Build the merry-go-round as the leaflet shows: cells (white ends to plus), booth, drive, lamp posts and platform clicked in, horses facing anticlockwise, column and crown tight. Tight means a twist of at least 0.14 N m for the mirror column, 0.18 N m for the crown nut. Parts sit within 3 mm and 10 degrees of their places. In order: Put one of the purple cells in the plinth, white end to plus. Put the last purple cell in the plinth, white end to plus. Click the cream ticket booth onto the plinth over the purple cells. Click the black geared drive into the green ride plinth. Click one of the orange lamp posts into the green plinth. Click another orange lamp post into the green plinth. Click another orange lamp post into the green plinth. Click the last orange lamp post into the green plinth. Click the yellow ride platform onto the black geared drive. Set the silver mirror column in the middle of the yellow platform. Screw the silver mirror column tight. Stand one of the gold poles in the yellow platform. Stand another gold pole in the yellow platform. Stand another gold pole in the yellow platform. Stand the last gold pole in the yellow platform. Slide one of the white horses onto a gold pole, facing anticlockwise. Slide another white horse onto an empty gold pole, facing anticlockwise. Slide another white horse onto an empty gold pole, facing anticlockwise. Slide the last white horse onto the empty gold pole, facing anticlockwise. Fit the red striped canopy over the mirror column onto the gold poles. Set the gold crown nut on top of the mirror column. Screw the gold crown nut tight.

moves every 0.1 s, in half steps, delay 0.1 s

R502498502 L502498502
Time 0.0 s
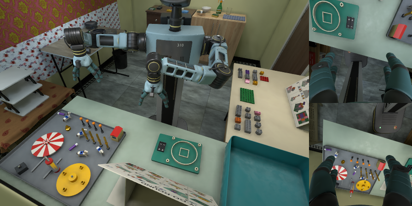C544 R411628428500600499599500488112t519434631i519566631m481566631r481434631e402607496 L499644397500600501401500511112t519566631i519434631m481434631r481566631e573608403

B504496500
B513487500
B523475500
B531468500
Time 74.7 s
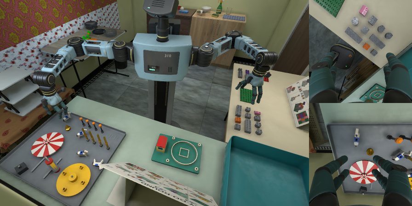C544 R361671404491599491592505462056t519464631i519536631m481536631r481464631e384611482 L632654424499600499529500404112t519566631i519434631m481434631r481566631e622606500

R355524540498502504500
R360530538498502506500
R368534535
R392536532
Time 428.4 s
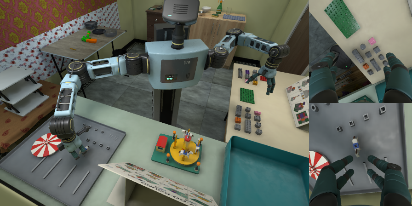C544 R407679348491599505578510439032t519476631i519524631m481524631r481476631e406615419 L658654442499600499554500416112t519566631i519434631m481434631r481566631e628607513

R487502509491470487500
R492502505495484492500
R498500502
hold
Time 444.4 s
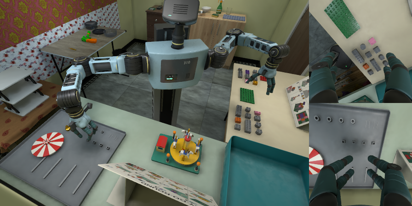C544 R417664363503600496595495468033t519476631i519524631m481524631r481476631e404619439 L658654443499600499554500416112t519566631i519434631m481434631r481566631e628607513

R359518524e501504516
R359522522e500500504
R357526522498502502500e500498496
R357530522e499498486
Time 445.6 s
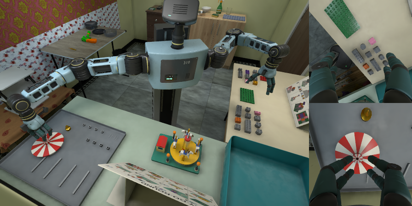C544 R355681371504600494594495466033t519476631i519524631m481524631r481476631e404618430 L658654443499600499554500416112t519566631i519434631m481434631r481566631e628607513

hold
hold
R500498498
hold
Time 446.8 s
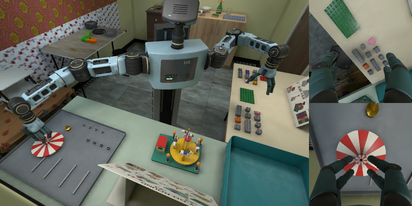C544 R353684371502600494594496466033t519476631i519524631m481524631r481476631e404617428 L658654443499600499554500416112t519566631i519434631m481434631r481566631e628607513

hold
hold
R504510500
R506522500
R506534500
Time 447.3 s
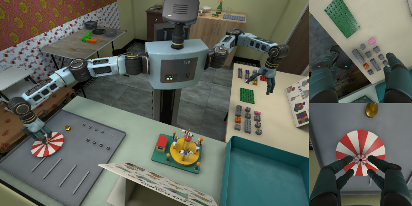C544 R354685371502600494594496466033t519476631i519524631m481524631r481476631e404618428 L658654443499600499554500416112t519566631i519434631m481434631r481566631e628607513

R504538502
R504530502
R504520500
hold
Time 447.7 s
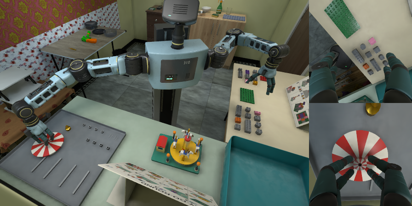C544 R354690371502600494594496465033t519476631i519524631m481524631r481476631e405618427 L658654443499600499554500416112t519566631i519434631m481434631r481566631e628607513

hold
hold
hold
Rt500505500i500494500m500495500r500506500
hold
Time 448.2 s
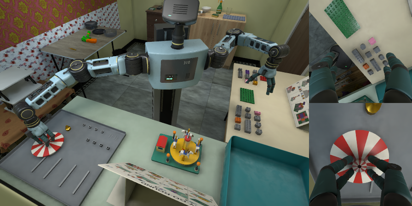C544 R355691370502600494594496466033t519476631i519524631m481524631r481476631e405618427 L658654443499600499554500416112t519566631i519434631m481434631r481566631e628607513

Rt500505500
Rt500505500i500494500m500495500r500506500
Rt500505500i500495500m500495500r500506500
Rt500505500i500494500r500506500
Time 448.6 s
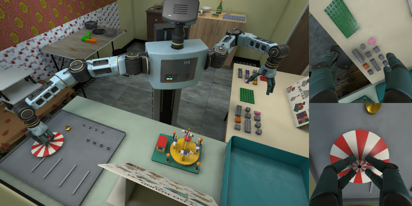C544 R355691370502600494594496466017t519483631i519516631m481517631r481484631e405618427 L658654443499600499554500416112t519566631i519434631m481434631r481566631e628607513

Rt500505500i500494500m500495500r500506500
Rt500505500i500494500m500495500r500506500
Rt500499500i500499500r500501500
Rt500503498i500494497m500495498r500507497
Rt500507497i500487494m500489495r500513494
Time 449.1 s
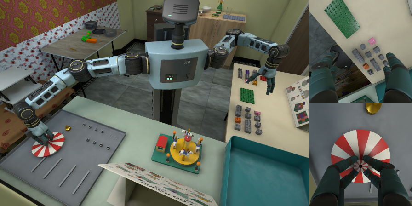C544 R355691371502600494594496466011t519486632i519513632m481514632r481488632e405618427 L658654443499600499554500416112t519566631i519434631m481434631r481566631e628607513

Rt500510496i500485493m500487494r500516492
Rt500507498i500489496m500490496r500512495
Rm500491496
hold
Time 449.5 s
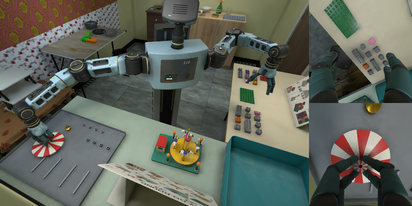C544 R355691370502600494594496466008t519488630i519511631m481512631r481489631e405618427 L658654443499600499554500416112t519566631i519434631m481434631r481566631e628607513

R502492500i500489495
R502486498
R504476500
R504468500
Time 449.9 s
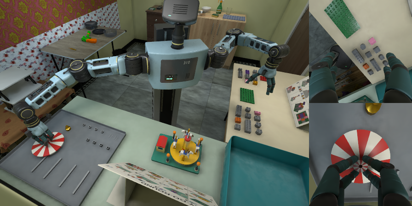C544 R355691370502600494594496466008t519488631i519511631m481513630r481489631e405618427 L658654443499600499554500416112t519566631i519434631m481434631r481566631e628607513

R502468502
R502472502
Rt500508497i500487494m500488495r500513494
Rt500509496i500485493m500487494r500515493
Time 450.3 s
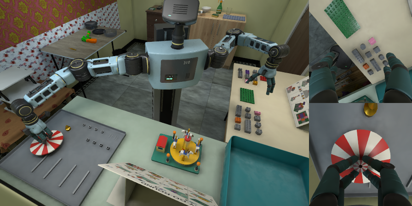C544 R355686370502600493594496466008t519488631i519511631m481513630r481489631e404618429 L658654443499600499554500416112t519566631i519434631m481434631r481566631e628607513

Rm500486494r500516493
Rt499509496
Ri500485493
hold
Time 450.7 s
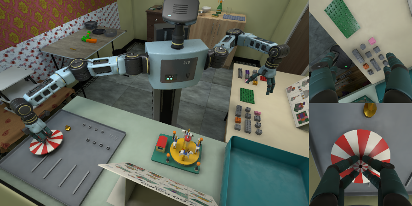C544 R355685370502600494594496466007t519488630i519511631m481512630r481490631e404618429 L658654443499600499554500416112t519566631i519434631m481434631r481566631e628607513

L495496490t500488500i500512500m500512500r500488500
L482486471500502500500
L462478441500506500500t500489500i500511500m500511500r500489500
L441474410500510500500t500489499i500510499m500510499r500490499
L424478387500514500500t500489500i500511500m500511500r500489500
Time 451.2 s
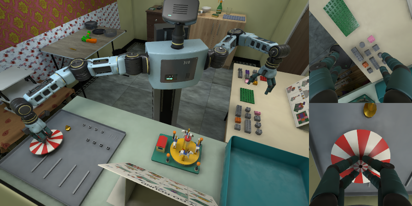C544 R355685371502600494594496466007t519488630i519511631m481512630r481490631e404618429 L656652439499600499553500415093t519554631i519445631m481445631r481555631e631607511

L417482378500516502500t500489500i500511500m500511500r500489500
L411488376500518502500t500488500i500512500m500512500r500488500e590506381
L409492378498520502500t500488500i500511500m500511500r500489500e582514362
R500496500498500500500 L405494382498522502500t500488500i500511500m500511500r500489500e574526350
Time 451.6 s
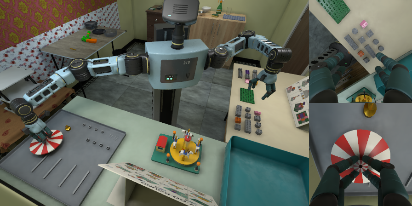C544 R355685370502600494594496466007t519488630i519511631m481512630r481490631e404618429 L642648417500600500545500411064t519539631i519458631m481458631r481542631e648606490

L402494387498522502500t500488500i500512500m500512500r500488500
L400494391498524500500t500488500i500512500m500512500r500488500
R502498502 L398492393498526500500t500488500i500512500m500512500r500488500
L393492399498526500500t500488500i500513500m500513500r500487500
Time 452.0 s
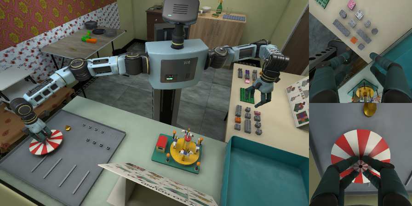C544 R355685370502600493594496466007t519488630i519511631m481512630r481490631e404617430 L627647399500600500533500406037t519524631i519471631m481471631r481529631e657611464

L387490406498528502500t500494500i500512500m500512500r500488500
L378492414498528502500t500496500i500506500m500506500r500494500
L370492421498530502500e455514341
Re500502500 L363494430498530500500t500495499i500506498m500506498r500494498e444490356
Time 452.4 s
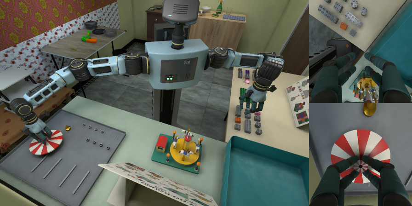C544 R355685370502600493594496466007t519488630i519511631m481512630r481490631e404617430 L611646385499600500520501402017t519516631i519483631m481483631r481517631e656615442

Re500500500 L359494438498530500500t500499500i500501500m500501500r500498500e435464370
L358496446498528500500i500502500m500502500r500498500e427454383
Re500504498 L362496450498528500500e420446395
L365498458498526502500e413452406
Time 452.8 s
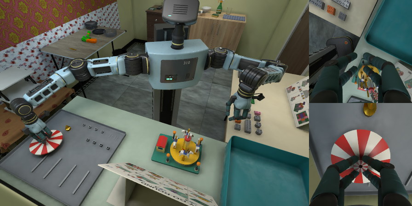C544 R355685370502600493594496466007t519488630i519511631m481512630r481490631e404617430 L589645373500600501504501400013t519514631i519485631m481485631r481515631e646612419

L363502466498526502500
L360502474496524502500
L354502478496522502500
L350502483498522502500
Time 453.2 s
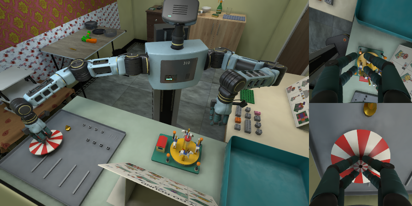C544 R355685370502600493594496466007t519488630i519511631m481512630r481490631e404618430 L563645366500600501488501401013t519514631i519485631m481485631r481515631e627605401

L348502483498520502500
L349508487498518502500
L351516493498516502500
L367532497498514502500
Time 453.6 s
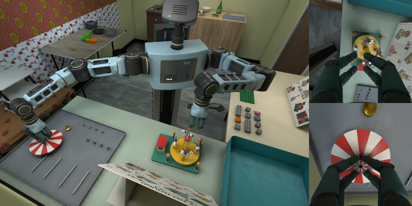C544 R355685370502600493594496466007t519488630i519511631m481512630r481490631e404618431 L542646363500600501478501402013t519514631i519485631m481485631r481515631e612604393

L394550498
L428558499496506502500
L464556499
L488542499
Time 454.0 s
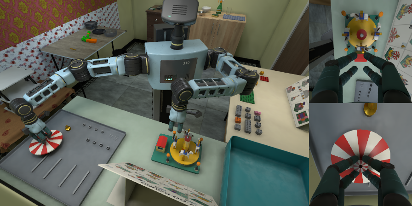C544 R355685370502600493594496466007t519488630i519511631m481512630r481490631e404618431 L522652361500600501472501404013t519514631i519485631m481485631r481515631e595606389

L500526500
L502510500
hold
L502498500
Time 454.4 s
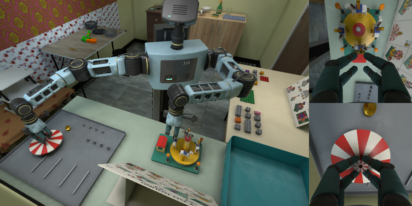C544 R355685370502600493594496466007t519488630i519511631m481512630r481490631e404618431 L521658361500600500471500404013t519514631i519485631m481485631r481515631e593608388

hold
hold
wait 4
L504498504
hold
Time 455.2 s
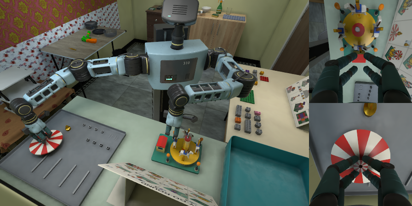C544 R355685370502600493594496466007t519488630i519511631m481512630r481490631e404618431 L521658361499600500471500404013t519514631i519485631m481485631r481515631e594608388

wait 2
L502500502
L502504502
L502508502
L502512502
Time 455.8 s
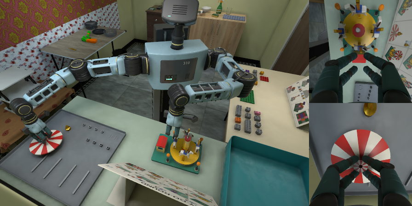C544 R355685370502600493594496466007t519488630i519511631m481512630r481490631e404618431 L521658361499600500471500404013t519514631i519485631m481485631r481515631e594608389

L500514502
L500514502
L500516502
L500516502
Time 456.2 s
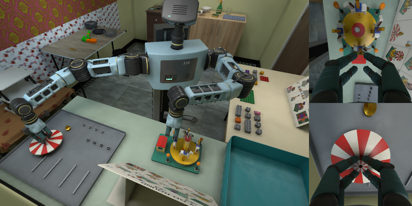C544 R355685370502600493594496466007t519488630i519511631m481512630r481490631e404618431 L521660361499600500471500404013t519514631i519485631m481485631r481515631e594609388

L500514504
L500514504
L502512504
L502512506
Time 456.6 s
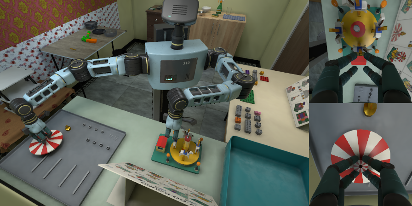C544 R355685370502600493594496466007t519488630i519511631m481512630r481490631e404618431 L521663361499600500471500404013t519514631i519485631m481485631r481515631e594611388

Rt499508497i501485493m501486494r501515493 L505508510
L507504512
L507500514
L507500514
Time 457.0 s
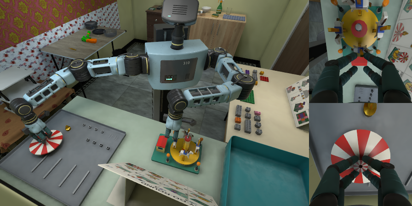C544 R355685370502600493594496466007t519488630i519511631m481512630r481490631e404618431 L521664362499600500471499404013t519514631i519485631m481485631r481515631e594611388

L505500514
L505500512
L505498508
L504498506
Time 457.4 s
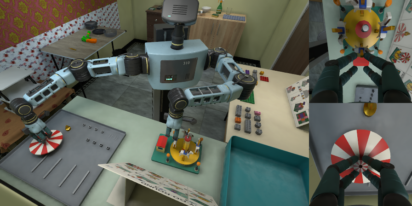C544 R355685370502600493594496466007t519488630i519511631m481512630r481490631e404618431 L521664363499600500471499404013t519514631i519485631m481485631r481515631e596611388

hold
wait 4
L500500504
Ri501485493m501486494r501515493 L500500506502502502500
Ri501485493m501486494r501515493 L500498506
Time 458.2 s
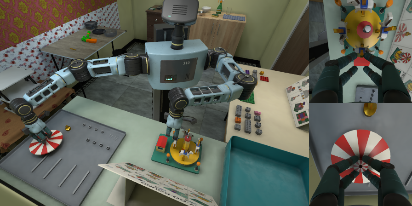C544 R355685370502600493594496466007t519488630i519511631m481512630r481490631e404618431 L522664364499600500471500404013t519514631i519485631m481485631r481515631e596611388

Ri501485493m501486494r501515493 L500498504
Ri501485493m501486494r501515493 L500496500500500500500
Ri501485493m501486494r501515493 L498498496
Ri501485493m501486494r501515493 L497498492
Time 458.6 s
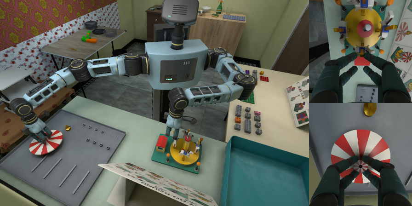C544 R355685370502600493594496466007t519488630i519511631m481512630r481490631e404618431 L521664364499600501471500404013t519514631i519485631m481485631r481515631e596612388

Ri501485493m501486494r501515493 L497500492
Ri501485493m501486494r501515493 L499500492
Ri501485493m501486494r501515493 L500498496
Ri501485493m501486494r501515493 L502490498
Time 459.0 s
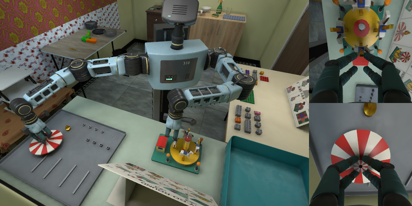C544 R355685370502600493594496466007t519488630i519511631m481512630r481490631e404618431 L521664362499600501471500404013t519514631i519485631m481485631r481515631e595612388

Ri501485493m501486493r501515493 L502480500
Ri501485493m501486493r501515493 L502472500
Ri501485493m501486494r501515493 L502468502
Ri501485493m501486494r501515493 L502472502
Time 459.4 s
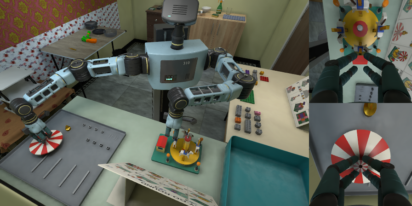C544 R355685370502600493594496466007t519488630i519511631m481512630r481490631e404618431 L521661362499600501471500404013t519514631i519485631m481485631r481515631e594611388

L504478502
hold
L502494502
hold
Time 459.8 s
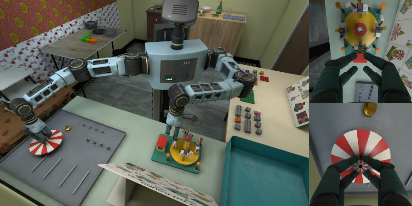C544 R355685370502600493594496466007t519488630i519511631m481512630r481490631e404618431 L521658362499600501471500404013t519514631i519485631m481485631r481515631e594609388

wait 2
L499498492500484500500
L497498480500466500500
L495498464500440500500
Ri501485493m501486494r501515493 L497498452500424500500
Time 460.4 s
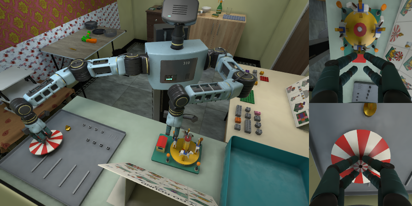C544 R355685370502600493594496466007t519488630i519511631m481512630r481490631e404618431 L521658360499600501477501403013t519514631i519485631m481485631r481515631e593609388

Ri501485493m501486494r501515493 L504498444498412500500
Ri501485493m501486494r501515493 L512500443498408500500
Ri501485493m501486494r501515493 L522502444498406500500
Ri501485493m501486494r501515493 L530502448498406500500
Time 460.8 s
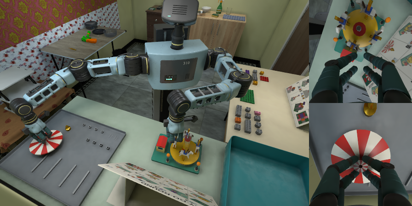C544 R355685370502600493594496466007t519488630i519511631m481512630r481490631e404618431 L521658351499600500522501402013t519514631i519485631m481485631r481515631e590608388

Ri501485493m501486494r501515493 L539502453500406500500
Ri501485493m501486494r501515493 L543500459500406498500
Ri501485493m501486494r501515493 L550498466500406498500
Ri501485493m501486494r501515493 L550496470498410498500
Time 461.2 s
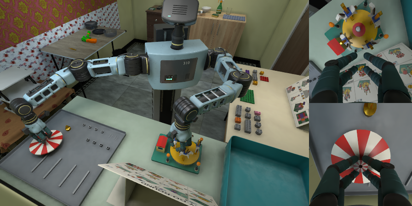C544 R355685370502600493594496466007t519488630i519511631m481512630r481490631e404618431 L527659343499600500568501427013t519514631i519485631m481485631r481515631e590608388

Ri501485493m501486494r501515493 L545496479498424500500
Ri501485493m501486494r501515493 L533498488498444500500
Ri501485493m501486494r501515493 L522498496500466500500
Ri501485493m501486494r501515493
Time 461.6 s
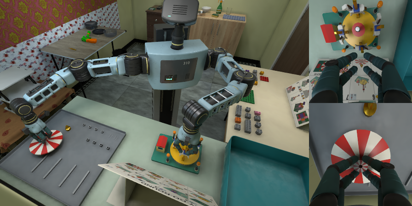C544 R355685370502600493594496466007t519488630i519511631m481512630r481490631e404618431 L534658338500600499593500464013t519514631i519485631m481485631r481515631e594608389

Ri501485493m501486494r501515493 L506500502
Ri501485493m501486494r501515493
Ri501485493m501486494r501515493
Ri501485493m501486494r501515493
